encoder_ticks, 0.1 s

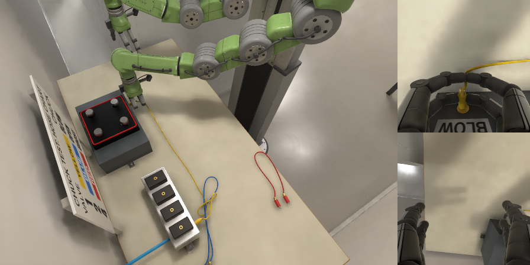R joints 36 -31 95 53 108 161 -18, 376 -416 187, 0 0 -100, 0 100 0, 126, tips 18 -74 147, 18 74 147, -18 74 147, -18 -74 147. L joints -47 52 -7 46 144 111 88, 474 -231 36, 0 0 -100, 22 98 0, 0, tips 19 9 131, 18 -4 131, -18 -13 130, -18 10 129. Torso joints 779. Base. Camera 700 440 895, -34 -38 -86, -76 65 1
2460,1693,3132,2655,3280,3883,1844,126,18,-74,147,18,74,147,-18,74,147,-18,-74,147,1510,2637,1969,2576,3685,3313,3054,0,19,9,131,18,-4,131,-18,-13,130,-18,10,129,779,0,0,2048

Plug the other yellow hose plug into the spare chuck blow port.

2459,1698,3129,2652,3280,3882,1845,126,18,-74,147,18,74,147,-18,74,147,-18,-74,147,1516,2652,1963,2557,3691,3299,3058,0,19,-3,124,18,12,119,-18,4,121,-18,-3,122,779,0,0,2048
